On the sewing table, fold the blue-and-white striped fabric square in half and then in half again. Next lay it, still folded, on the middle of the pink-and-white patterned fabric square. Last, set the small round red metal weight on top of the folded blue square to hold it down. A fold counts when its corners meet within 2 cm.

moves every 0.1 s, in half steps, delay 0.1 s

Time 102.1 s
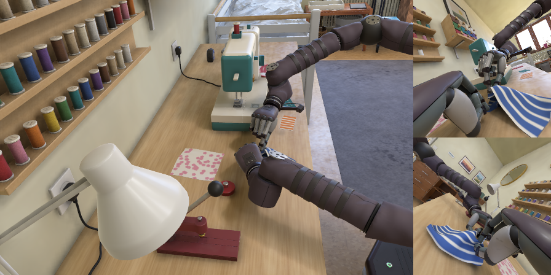C533 R530658475466578448466438429000t515536639i516550640m507537565r491536557l477535552e633587538 L523665468510571570532564430000t522453589i516460640m506465580r491468570l478468562e602634363

R472504517501524502500 L462504525
R471504515501524502500 L464504524i500499500
R473504513500522500500 L466502524
R478502511500518500500 L473502519
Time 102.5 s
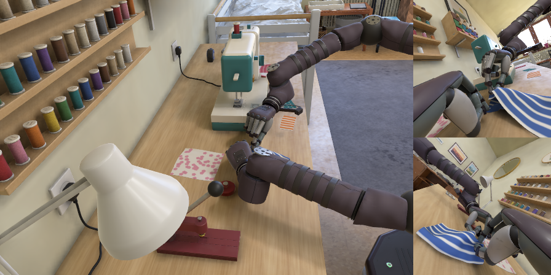C533 R524659478459578454457438434000t515536639i516550640m507537565r491536557l477535552e633588539 L517665472510571570532564430000t522453589i516459639m506465580r491468570l478468562e598631374

R482500510500514500500 L480502515i499499501
R491500505500510500500 L488502510
Li499498501
R500498500
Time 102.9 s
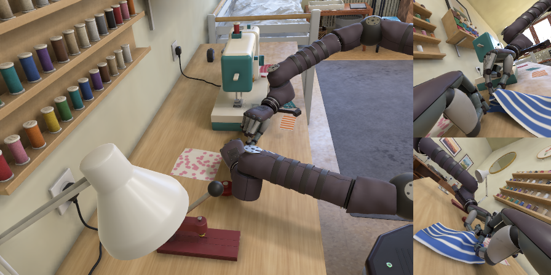C533 R521659479456579456452438438000t515536639i516550640m507537565r491536557l477535552e633588539 L514665474510571570531564430000t522453589i516459640m506465580r491468570l478468562e597628380

Li499498501
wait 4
R504492501500502500500 L502504499
R505484503500504500500
R507474508502506499500 L502506499
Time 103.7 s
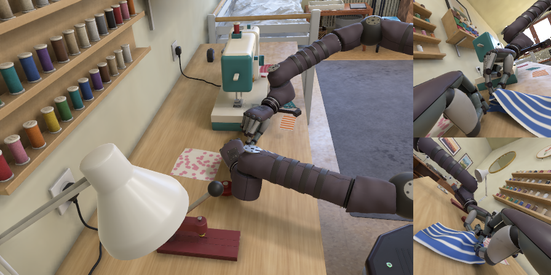C533 R522658479456578457452438438000t515536639i516550640m507537565r491536557l477535552e634587539 L514665474510571570531564430000t522453589i516457641m506465580r491468570l478468562e597628380

R509470510504510499500
R510466512505512496500
R510468512506514494500
R510472512506512494500
